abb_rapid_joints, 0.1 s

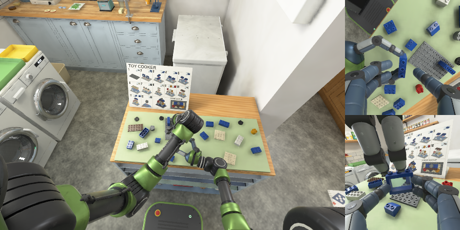R joints -4 -11 77 98 -75 -21, 483 -9 104, 79 61 -2, 61 -79 -6, 36, tips 0 -29 145, 12 23 146, -12 25 146. L joints -36 10 101 -39 -97 -116, 489 6 155, 0 0 -100, 79 62 0, 38, tips 0 28 146, 12 -26 146, -12 -27 146. Torso joints 788. Base. Camera 104 6 902, 56 5 -83, 9 -100 0
T_ROB_R: MoveAbsJ [-4.3,-10.6,77.5,97.9,-75.1,-20.9], vmax, fine, tool0;
T_ROB_R: g_MoveTo 36.4;
T_ROB_R: Set_thumb [0.0,-29.5,144.9];
T_ROB_R: Set_index [11.5,23.3,146.2];
T_ROB_R: Set_middle [-11.5,24.8,145.9];
T_ROB_L: MoveAbsJ [-36.3,10.3,101.4,-38.6,-97.1,-115.6], vmax, fine, tool0;
T_ROB_L: g_MoveTo 37.8;
T_ROB_L: Set_thumb [0.0,28.2,145.7];
T_ROB_L: Set_index [11.5,-26.5,146.4];
T_ROB_L: Set_middle [-11.5,-27.0,146.3];
Set_torso [787.5];
Set_base [0.0,0.0,0.0];

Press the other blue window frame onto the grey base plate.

T_ROB_R: g_MoveTo 21.4;
T_ROB_R: Set_thumb [0.0,-20.1,142.4];
T_ROB_R: Set_index [11.5,15.7,144.1];
T_ROB_R: Set_middle [-11.5,17.1,144.1];
T_ROB_L: MoveAbsJ [-36.5,10.3,99.6,-38.6,-95.8,-114.3], vmax, fine, tool0;
T_ROB_L: g_MoveTo 37.6;
T_ROB_L: Set_index [11.5,-26.5,146.7];
T_ROB_L: Set_middle [-11.5,-27.2,146.2];
